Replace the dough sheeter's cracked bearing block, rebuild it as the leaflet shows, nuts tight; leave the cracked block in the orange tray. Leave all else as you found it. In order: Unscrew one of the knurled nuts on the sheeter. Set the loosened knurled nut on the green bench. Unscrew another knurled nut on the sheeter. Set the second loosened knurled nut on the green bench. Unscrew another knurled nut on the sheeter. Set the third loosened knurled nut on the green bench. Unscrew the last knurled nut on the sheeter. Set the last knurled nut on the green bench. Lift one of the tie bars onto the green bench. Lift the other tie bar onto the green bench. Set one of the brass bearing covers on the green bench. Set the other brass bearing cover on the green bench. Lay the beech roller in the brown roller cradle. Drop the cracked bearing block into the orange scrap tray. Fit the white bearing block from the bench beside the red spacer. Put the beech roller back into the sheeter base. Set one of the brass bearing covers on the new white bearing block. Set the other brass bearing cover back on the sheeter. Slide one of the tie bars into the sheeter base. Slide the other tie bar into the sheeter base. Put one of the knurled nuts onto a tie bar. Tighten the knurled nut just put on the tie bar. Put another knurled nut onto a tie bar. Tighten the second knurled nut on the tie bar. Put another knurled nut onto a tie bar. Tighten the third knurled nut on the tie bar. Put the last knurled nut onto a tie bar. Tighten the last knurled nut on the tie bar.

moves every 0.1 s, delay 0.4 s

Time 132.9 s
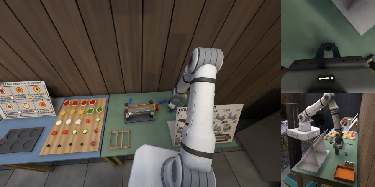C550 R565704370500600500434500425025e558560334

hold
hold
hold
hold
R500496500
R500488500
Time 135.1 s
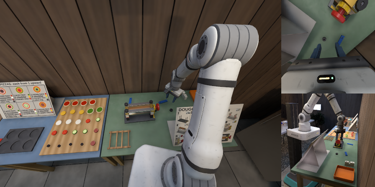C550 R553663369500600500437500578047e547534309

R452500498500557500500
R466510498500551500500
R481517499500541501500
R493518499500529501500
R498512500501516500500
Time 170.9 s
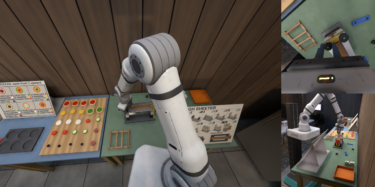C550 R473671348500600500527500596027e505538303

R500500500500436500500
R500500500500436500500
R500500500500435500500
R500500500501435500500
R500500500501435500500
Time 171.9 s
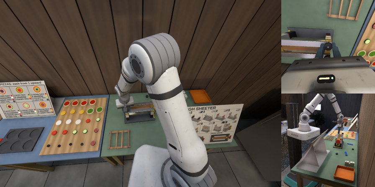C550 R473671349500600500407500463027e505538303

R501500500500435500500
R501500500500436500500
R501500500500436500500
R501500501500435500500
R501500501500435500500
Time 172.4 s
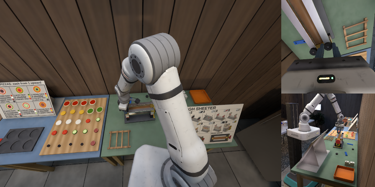C550 R473671349500600500492500400027e506538303

R501500501500436500500
R501500501500436500500
R500500501500441500514
R500500501500471500509
R500500501500508500500
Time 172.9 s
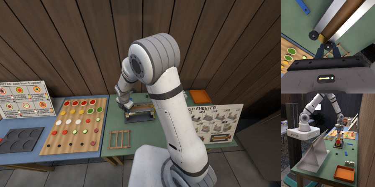C550 R473671348500600500591500459027e505538304

R500500501500539500500
R500500500500556500500
R500500500500563500500
R500500500500564500500
R500499500500564500500
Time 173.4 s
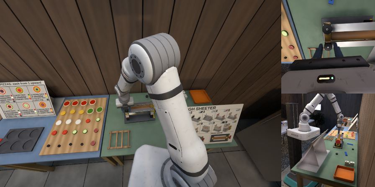C550 R473671348500600500600500504036e505538303

R500499499500565500500
R500500499500565500500
R500500500500565500500
R500500500500564500500
R501500500500564500500
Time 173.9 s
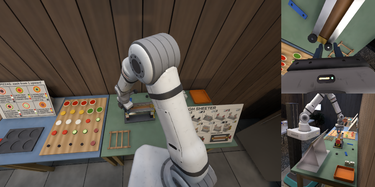C550 R473671349500600500551500414036e506538303

R500500499500564500500
R500499500500565500500
R500499500500565500500
R500500500500564500500
R500500500500564500500
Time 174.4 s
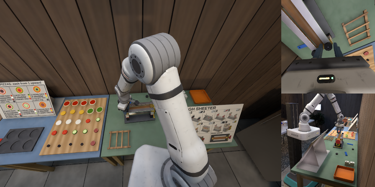C550 R473671349500600501445500417036e505538303

R500500500500564501500
R500500500500565501500
R501500500500565500500
R500500500500564500500
R500500500500564500500
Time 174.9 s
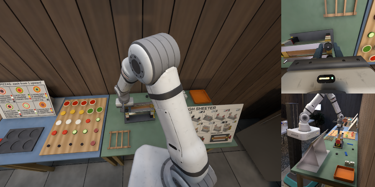C550 R473671349501600500401501513036e505538303

R500499500500564500500
R500499500500565500500
R500500500500565500500
R500500500500561500500
R500500500500539500500
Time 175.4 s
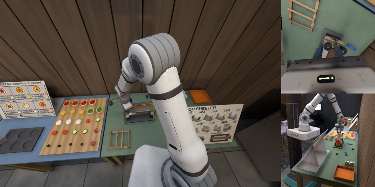C550 R473671348500600500468500595036e505538303

R500500500501516500500
hold
R500499500500500500500
hold
R500500500
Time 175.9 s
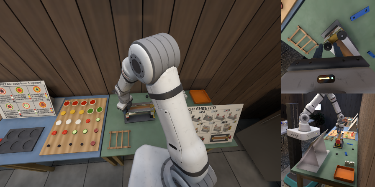C550 R473671348500600500555500584036e505538303

R500500500500494500464
R500500500500483500500
R500500500500467500500
R500500500500450500500
R501500500500440500500
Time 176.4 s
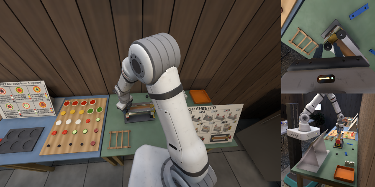C550 R473671348500600500556500583036e505538303

R501500500500436500500
R501500501500435500500
R501500501500435500500
R501500501500435500500
R501500501500436500500
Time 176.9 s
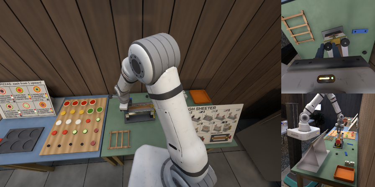C550 R473671348500600500496500600026e505538303

R501500501500436500500
R500500501500435500500
R500500501500435500500
R500500501500435500500
R500500501500436500500
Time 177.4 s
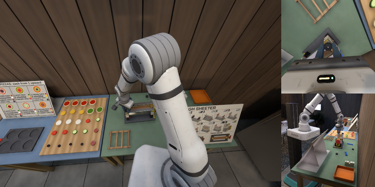C550 R473671349500600500405500530026e506538303

R500500501500435500500
R500500501500435500500
R500500501500435500500
R500500501501436500500
R500500500500436500500
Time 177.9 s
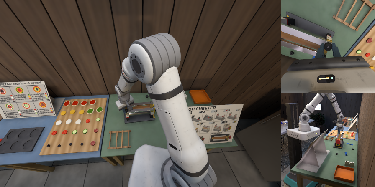C550 R473671349500600500431500427026e506538303

R500500500500436500500
R500500500500435500500
R500500500500435500500
R500500500500435500500
R500500500500436500500
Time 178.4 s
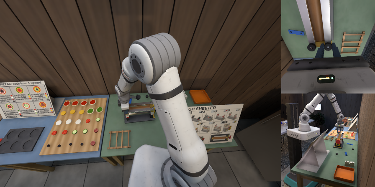C550 R473671349500600500525500403026e505538303

R500500500500436500500
R500500500500455500515
R500500500500489500510
R500500500500525500500
R500500500500549500500
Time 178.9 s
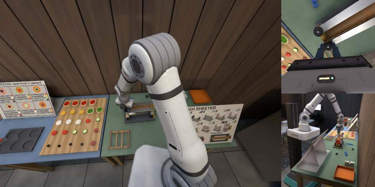C550 R473671348500600500600500491026e505538303

R500500500500560500500
R500500500500564500500
R500499500500565500500
R501499500500565500500
R501500500500564500500
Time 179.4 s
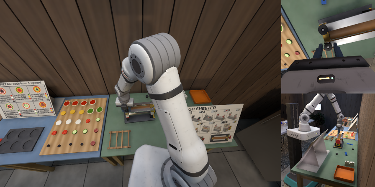C550 R473671348500600500599500485036e505538303

R500500500500564500500
R500500500500564500500
R500500500500565500500
R500500500500565500500
R500500500500565500500
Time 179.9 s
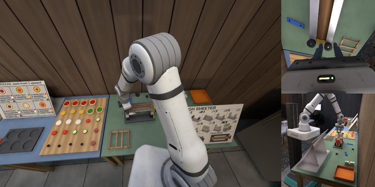C550 R473671349500600500519500402036e506538303

R500499500500564500500
R500499499500564500500
R500500500500564500500
R500500500500565500500
R500500500500565500500
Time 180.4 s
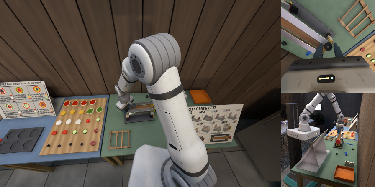C550 R473671349500600500420500440036e506538303

R500499500500564501500
R500500500500564501500
R500500500500564500500
R500500500500565500500
R500500500500565500500
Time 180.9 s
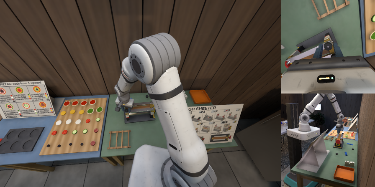C550 R473671349501600500406500535036e505538303

R500500500500565500500
R500500500500564500500
R499500500500551500500
R500499499500527500500
R500499500
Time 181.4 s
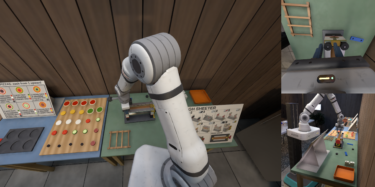C550 R473671348500600500502500600036e506538303

hold
hold
R500500500500489500464
R500500500500475500500
R500500500500457500500
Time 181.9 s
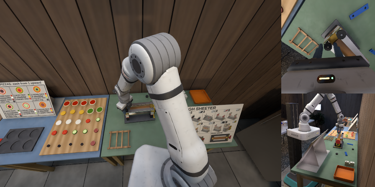C550 R473670348500600500556500583036e506538303

R500500500500444500500
R500500501500437500500
R500500501500436500500
R501500501500435500500
R501500501500435500500
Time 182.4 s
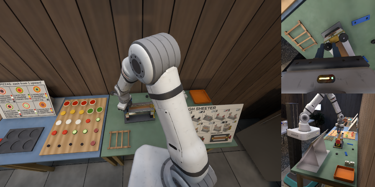C550 R473670348500600500517500599026e506538303

R501500501500436500500
R500500501500436500500
R500500501500435500500
R500500501500435500500
R500500501500435500500
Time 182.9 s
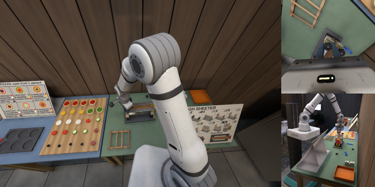C550 R473670349500600500419500559025e506538303

R500500501500436500500
R500500500500436500500
R500500500500436500500
R500500500499435500500
R500500500500435500500
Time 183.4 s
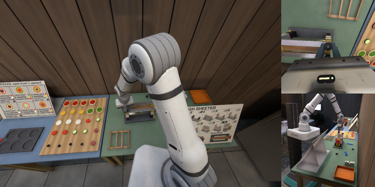C550 R473670349500600501412501453025e505537303

R500500500500435500500
R500500500500436500500
R500500500500436499500
R500500500500435499500
R500500500500435500500
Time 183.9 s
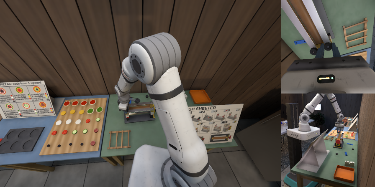C550 R473670349500600501503501400025e506537303

R500500500500435500500
R500500500500436499500
R500500500500442499515
R500500500500472500511
R500500500500507500500
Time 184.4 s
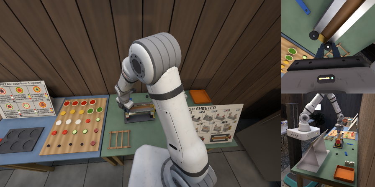C550 R473670348499600500591500459025e506537303

R501500500500539500500
R501500500500556500500
R500500500500563500500
R500499500500564500500
R500499500500564499500
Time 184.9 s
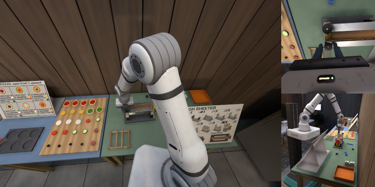C550 R473670348500600500600500504036e506537303

R500500500500565499500
R500500500500565500500
R500500500500564500500
R500500500500564500500
R500500500500564500500
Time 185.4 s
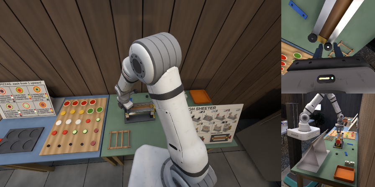C550 R473670349500600500551500414036e506537303

R500500500500565500500
R500499500500565500500
R500500500500565500500
R500500500500564500500
R500500500500564500500
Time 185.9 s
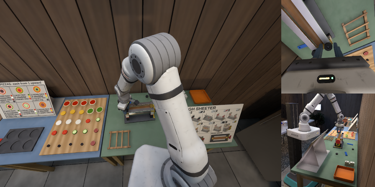C550 R473670349500600500445500417036e506537303

R500499500500564500500
R500500500500565500500
R500500500500565500500
R500500500501564500500
R500499500501564500500
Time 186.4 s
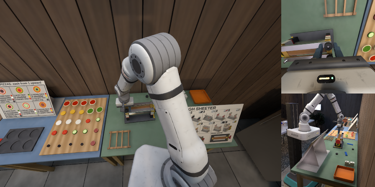C550 R473670349500600500401500513036e506538303

R500499499500564500500
R500500500500565501500
R500500500500565500500
R500500500500560500500
R500500500500539500500
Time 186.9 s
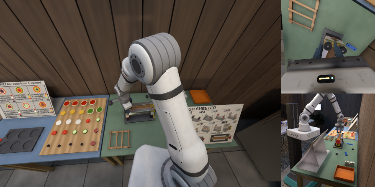C550 R473670348501600500458500591036e506537303

R500500500500517500500
hold
hold
hold
R500500500500488500464
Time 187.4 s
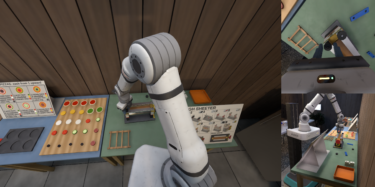C550 R473670348500600500553500585036e506537303

R500500500500474500500
R500500500500457500500
R500499499500445500500
R500499500500437500500
R500499500500435500500
